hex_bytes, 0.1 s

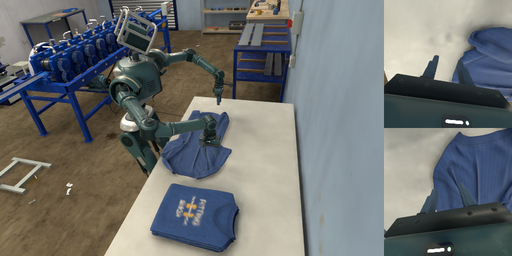R 38 909 1021, -1 100 0, -96 -1 27, 49. L 139 938 1631, -2 100 -8, -28 -8 -96, 44. Base. Camera 1817, -4 58 81, 100 7 0

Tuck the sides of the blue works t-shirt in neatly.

78979F8058008008008E686183A7DD8187F97FF969800800800
